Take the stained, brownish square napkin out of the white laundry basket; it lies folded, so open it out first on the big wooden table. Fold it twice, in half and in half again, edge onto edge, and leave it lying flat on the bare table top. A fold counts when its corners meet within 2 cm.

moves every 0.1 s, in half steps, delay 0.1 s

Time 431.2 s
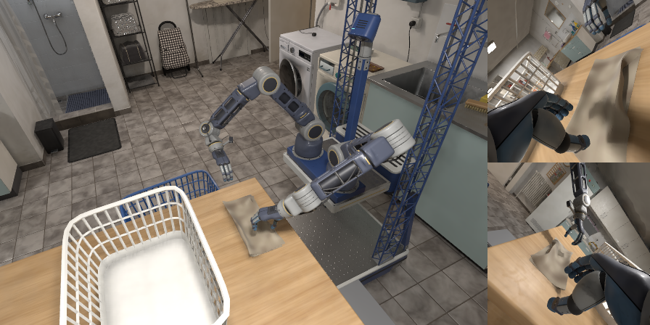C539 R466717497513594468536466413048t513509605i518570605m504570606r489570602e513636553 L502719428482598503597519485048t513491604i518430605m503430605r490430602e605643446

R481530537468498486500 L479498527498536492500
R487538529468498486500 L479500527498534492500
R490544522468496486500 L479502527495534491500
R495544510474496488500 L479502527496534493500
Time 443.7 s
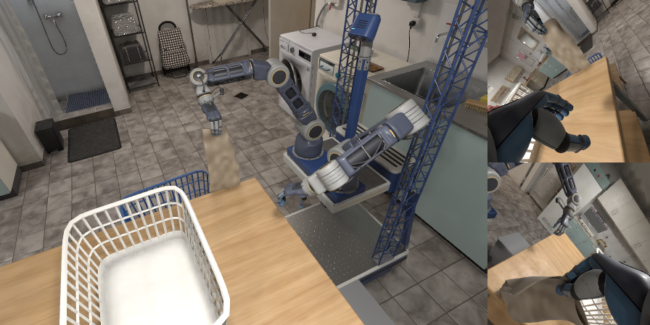C539 R461666504505599488541487410000t512532606i516544606m502541607r489539602e522630556 L528699435492600504590509457048t513491605i518431606m504431606r490430602e620635461

R514532477504500502500
R524524455504500502500
R530522437504500502500
R534522428504500502500
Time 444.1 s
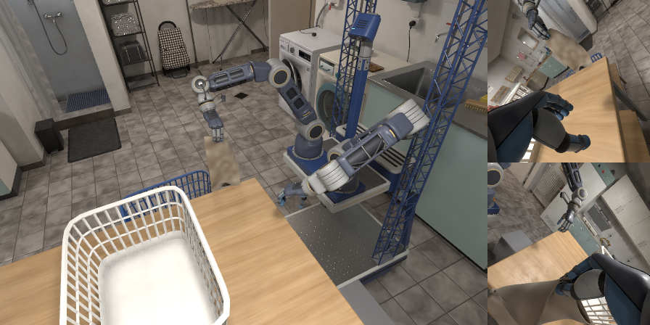C539 R463673501504600491541491409000t512532606i516544606m502541607r489539602e524629554 L528699435492600504590509457048t513491605i518431606m504431606r490430602e620635461

R537526426505500501500
R537528426507500503500
R535532427505500504500
R534536428504500502500e502506476
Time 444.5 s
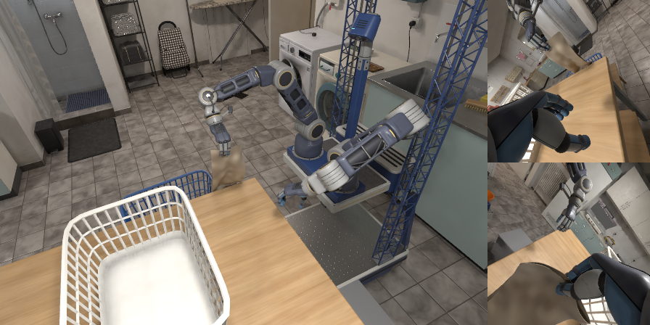C539 R470679485503600496541495409000t512532606i516544606m502541607r489539602e527629548 L528699435492600504590509457048t513491605i518431606m504431606r490430602e620635461

R534542433504500502500e499510475
R533546435504500502500
R532550436504500502500
R528550441 L501498502
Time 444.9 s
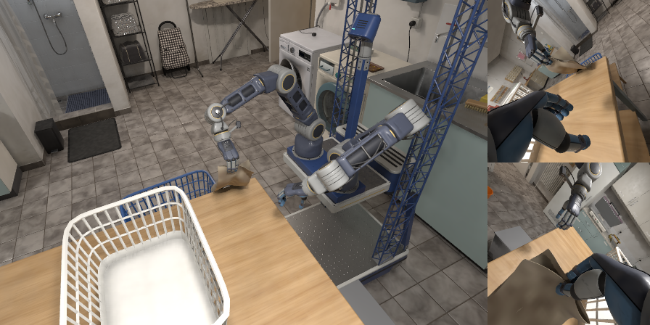C539 R477689470501600499542499409000t512532606i516544606m502541607r489539602e527631542 L528699435492600504590509457048t513491605i518431606m504431606r490430602e620635461

R525546452501500502500
R519536463
R514526473
R510518482
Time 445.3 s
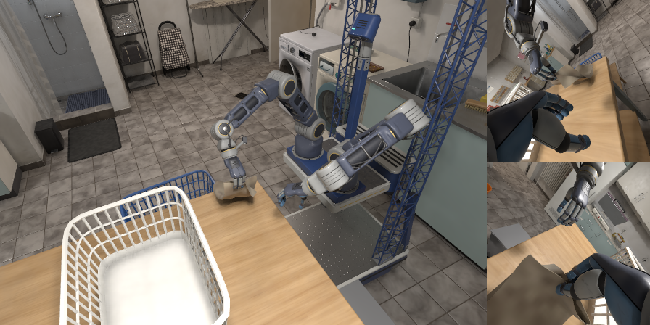C539 R482699459500600500542500409000t512532606i516544606m502541607r489539602e526634535 L528699435492600504590509457048t513491605i518431606m504431606r490430602e620635461

R506508491
hold
hold
hold
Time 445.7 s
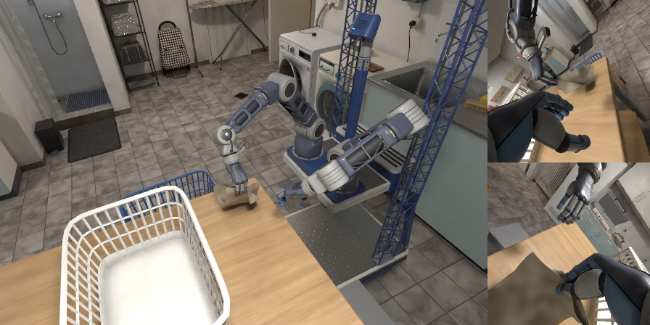C539 R483701456500600500541500409000t512532606i516544606m502541607r489539602e526635534 L528699435492600504590509457048t513491605i518431606m504431606r490430602e620635461

hold
R498480508
R494460518497502499500
R489438528
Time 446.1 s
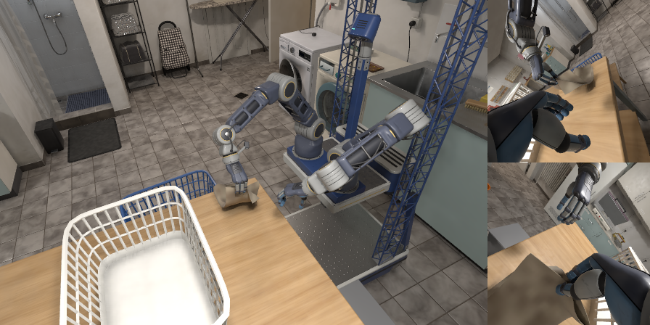C539 R483701456500600500542500409000t512532606i516544606m502541607r489539602e526635534 L528699435492600504590509457048t513491605i518431606m504431606r490430602e620635461

R484424540497500499500
R480420547497500499500
R478424553496500498500
R475430559
